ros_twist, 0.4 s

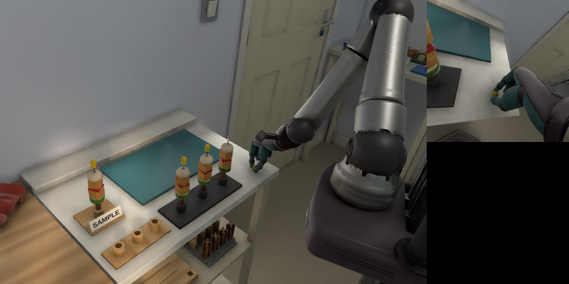R 355 -193 16, 11 11 -99, 73 -68 1, 3, tips 15 33 124, 16 58 126, 7 44 74, -10 40 66, -21 39 59. Camera 158 738 710, 29 -78 -55, -91 -40 9

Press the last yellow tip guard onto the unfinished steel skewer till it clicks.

twist: {linear: {x: 0.000, y: 0.000, z: -0.001}, angular: {x: 0.00, y: 0.00, z: 0.00}}
gripper: {position: 0.000}
thumb: {thumb_x: 0.002, thumb_y: 0.021, thumb_z: -0.007}
index: {index_x: 0.003, index_y: -0.019, index_z: -0.007}
middle: {middle_x: 0.000, middle_y: 0.000, middle_z: -0.011}
ring: {ring_x: 0.000, ring_y: 0.001, ring_z: -0.010}
little: {little_x: 0.001, little_y: 0.003, little_z: -0.011}
